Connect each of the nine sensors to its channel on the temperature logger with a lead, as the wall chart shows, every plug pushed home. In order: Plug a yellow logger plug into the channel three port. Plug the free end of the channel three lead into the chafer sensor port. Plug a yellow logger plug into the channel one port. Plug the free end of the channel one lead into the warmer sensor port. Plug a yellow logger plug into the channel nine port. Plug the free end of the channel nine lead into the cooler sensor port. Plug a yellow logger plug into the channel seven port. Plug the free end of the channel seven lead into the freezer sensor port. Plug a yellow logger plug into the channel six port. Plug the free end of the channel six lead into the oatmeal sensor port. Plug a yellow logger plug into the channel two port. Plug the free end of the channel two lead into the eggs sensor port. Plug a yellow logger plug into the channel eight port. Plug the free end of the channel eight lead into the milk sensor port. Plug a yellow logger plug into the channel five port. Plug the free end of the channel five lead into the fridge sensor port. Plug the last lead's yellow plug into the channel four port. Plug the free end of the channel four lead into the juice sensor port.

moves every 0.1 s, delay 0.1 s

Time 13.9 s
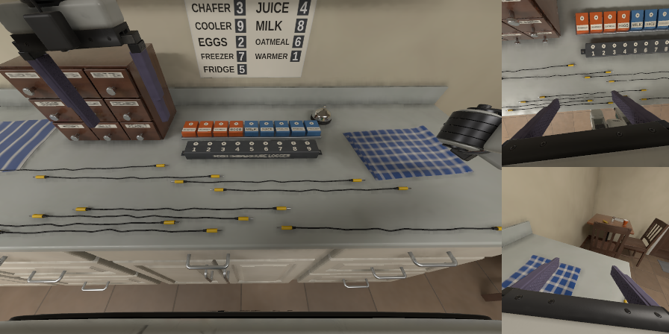C550 R650580327586547521524501403105e631530251 L436555322507600495599494515122e383512275 E500550

R481518497498509513460 L486521497494484494460
R481518497498510513460 L485520498494483494460
R481518498498510512460 L485520498493484493460
R481516499498509512470 L484520499493484493460
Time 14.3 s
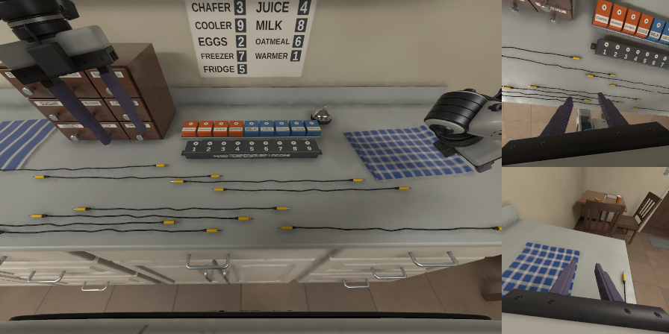C550 R642588326577563508509502400027e627529258 L430564321519597488591487539042e376519270 E500550

R485513499498506509500 L484519500494484494475
R490510499499504506500 L485518501494484493500
R495506499 L485519503494484493500
L485520506494484494500
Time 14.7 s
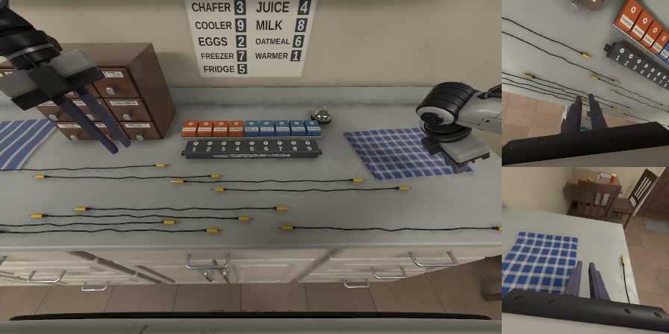C550 R637592326571570501502500400017e626530262 L423572322533593485577483562017e372525264 E500550

L486519509493484494500
L488518512494484493500
L488518514494484493500
L488517516494484494500
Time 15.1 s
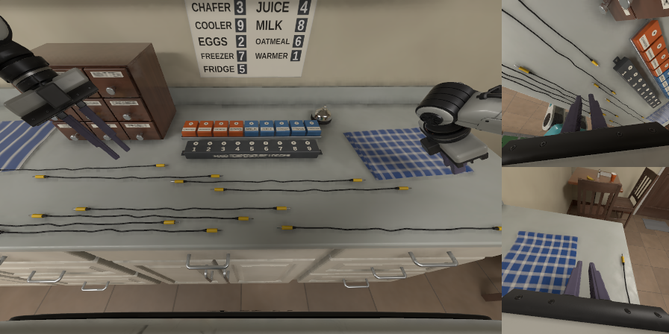C550 R637592326571570502502500400017e626530261 L417580327546588485557484580017e371529264 E500550

L490515517494484494500
L491514518494483494500
L492514518494484494500
L493515518494484493500
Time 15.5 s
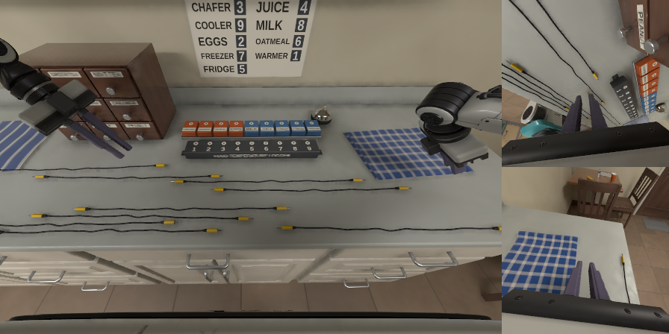C550 R637592326571570502502500400017e626530261 L413587334557581489534488593017e372533266 E500550

L493518517494484493500
L494520515494484494500
L497521513494484494500
L499521510495484494500
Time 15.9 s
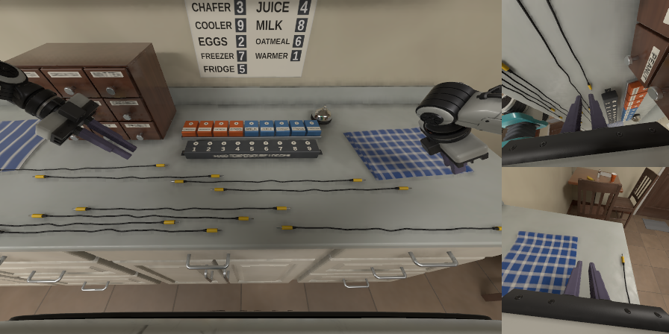C550 R637592326571570502502500400017e626530261 L411595341567574497510495599017e374538269 E500550

L501519506496488496500
L502514502497492497500
L502507501
L501502500500498500500
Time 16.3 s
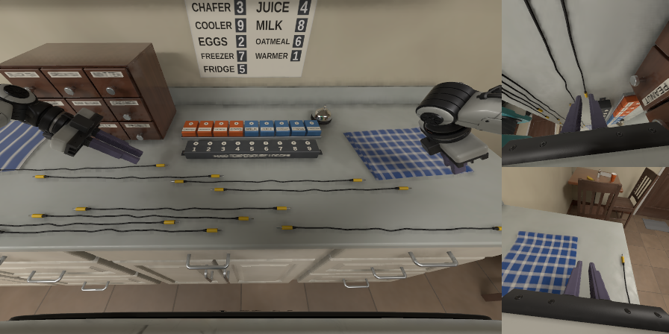C550 R637592326571570502502500400017e626530261 L411602343571571503496500600017e373542267 E500550

L500500500
L500500500500500500500
hold
hold
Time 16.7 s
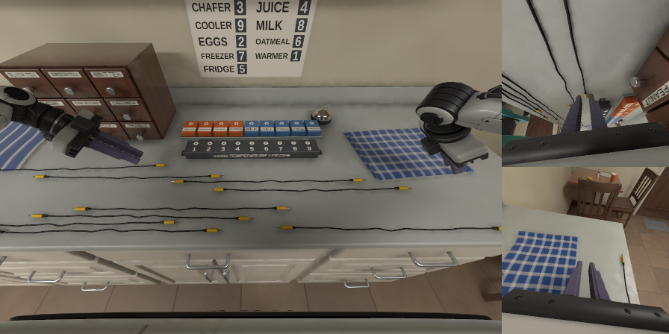C550 R637592326571570502502500400017e626530261 L411602343571571503495500600017e373542267 E500550

hold
L511504500e500498501
L522509500500501500500e501499501
L526512501
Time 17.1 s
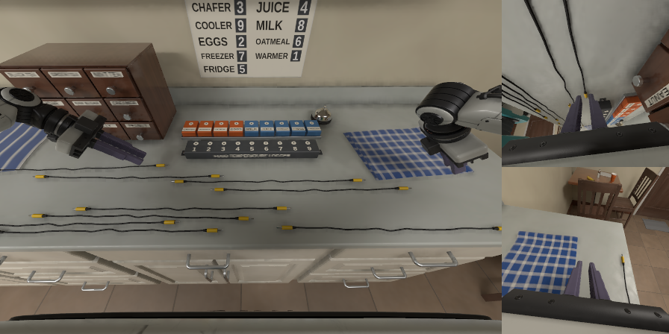C550 R637593326571570502502500400017e626530261 L418605343571571503496500600017e373542267 E500550

L524514501
L516514501
L508514501
L503508501
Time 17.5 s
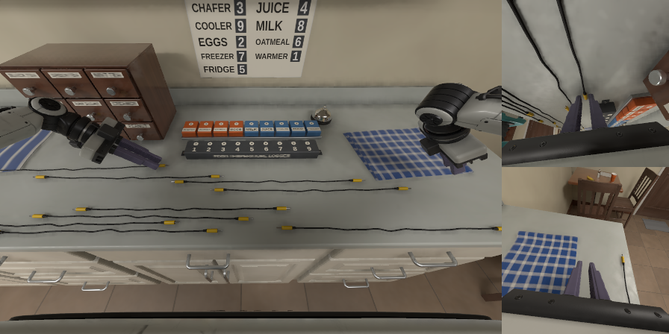C550 R637593326571570502502500400017e626530262 L424610343571571502496500600017e375544269 E500550

L501503500
hold
L501503500500501500483
hold
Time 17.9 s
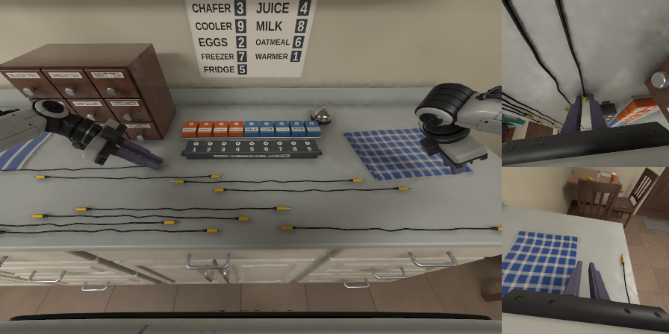C550 R637593326571570502502500400017e626530262 L424610343571570502497500600018e375545269 E500550

L501503500500500500500
hold
hold
hold
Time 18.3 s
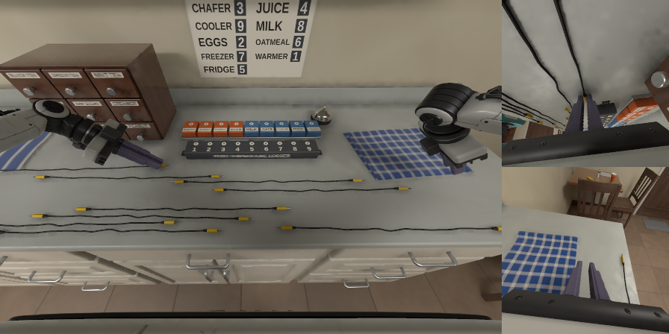C550 R637593326571570502502500400017e626530262 L424610343571570502497500600008e375545269 E500550

L500503500
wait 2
L501493500501501502500
L502483501503503504500
L504476503506506508500
L506476504509509511500
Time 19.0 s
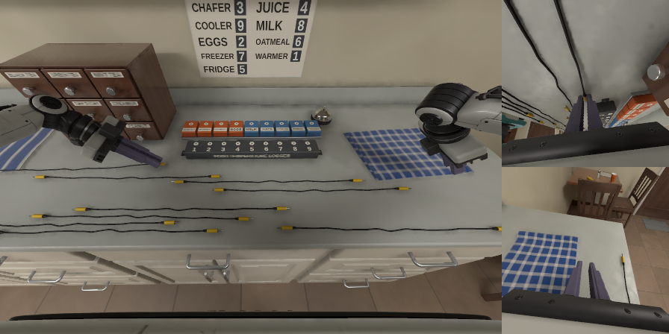C550 R637593326571570502502500400017e626530261 L424605343568573503500496600008e374541268 E500550

L508478505510511512500
L510480506509511512500
Re500501500 L513481506509510512500e504483506
L515483506510510512500e505482506
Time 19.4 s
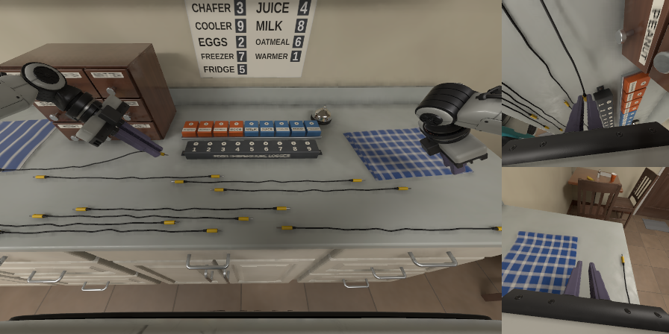C550 R637593326571570502502500400017e626530261 L429595346552585505520482596008e375534270 E500550

Re499498501 L516485507510510512500
L516487507509509511500
L510492504506506507500
L503497501
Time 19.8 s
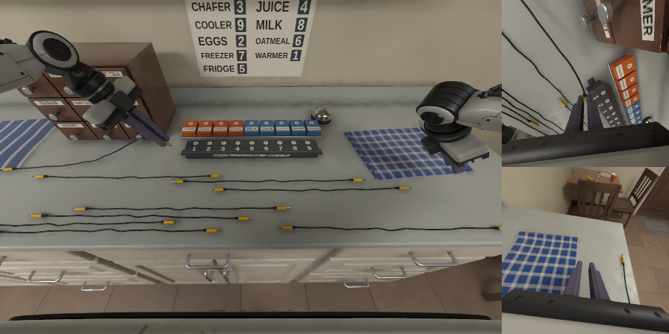C550 R637592326571570502502500400017e625529262 L435589349539592511535474590008e377528273 E500550

L500500500
hold
hold
hold
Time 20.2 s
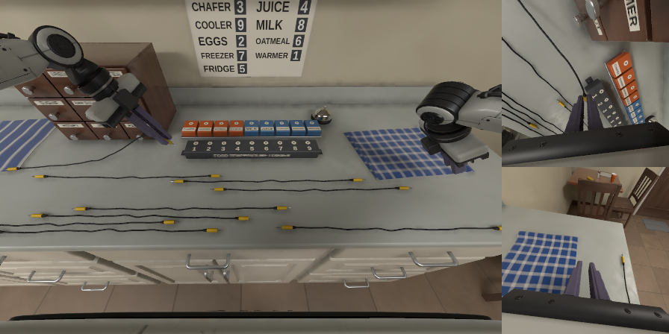C550 R637592326571570502502500400017e626529262 L435589349539591511536474590008e378528273 E500550

L508495503504504505500
L517490506508509510500
L521489507510510513500
L521491506510510513500
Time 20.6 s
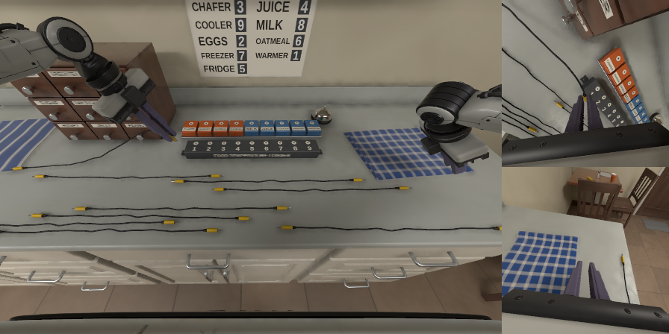C550 R637592326571570502502500400017e626529262 L441586351529594516548471583008e381525277 E500550

L520492507510510512500
L519493507510510512500
L520493507510510512500
L521493507510510512500
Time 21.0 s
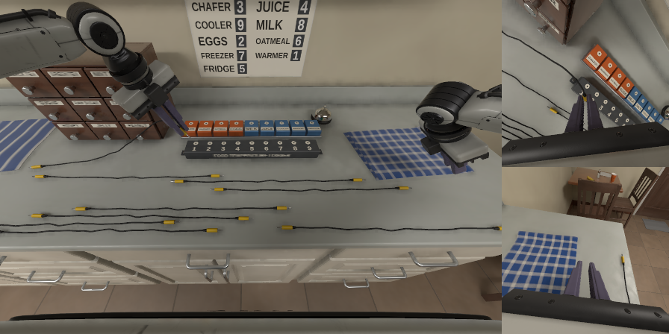C550 R637592326571570502502500400017e626529262 L450582354514595527565470569008e388520282 E500550

L521494507510510512500
L520495507510510512500
L520495507510510512500
L521496507510510512500e522488511
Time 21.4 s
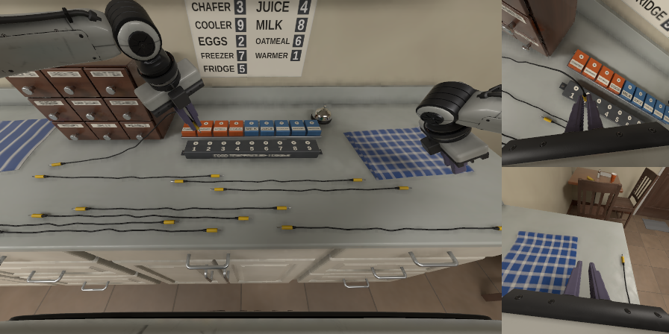C550 R637592326571570502502500400017e626529262 L459580357502591541580474554008e396516287 E500550

L522499507510510512500
L522501506510511512500
L520506505510510512500
L518510504510510512500
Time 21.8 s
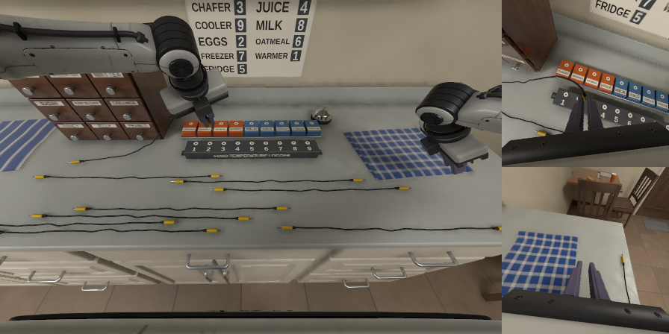C550 R637592326571570502502500400017e626529262 L468581360493584554591484537008e406514292 E500550

L515515502509510512500
L512518501509510512500
L509519501509509510500
L506520500507507508500e513506506
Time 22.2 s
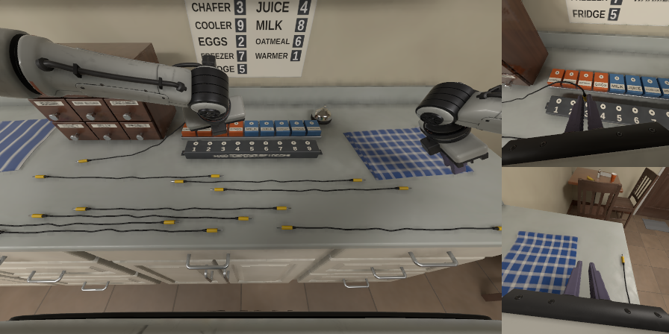C550 R637592326571570502502500400017e626529262 L474590360488572568598497520008e413516295 E500550

L503518500504504505500
L502514500
L501509500
L499505500
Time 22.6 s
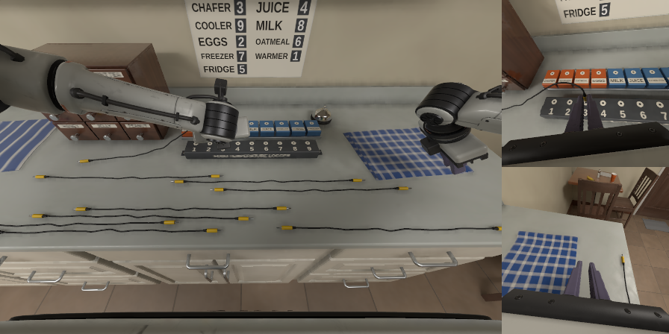C550 R637593326571570502502500400017e626529262 L475595360487570570598500518008e416519297 E500550

L499502500
hold
hold
hold
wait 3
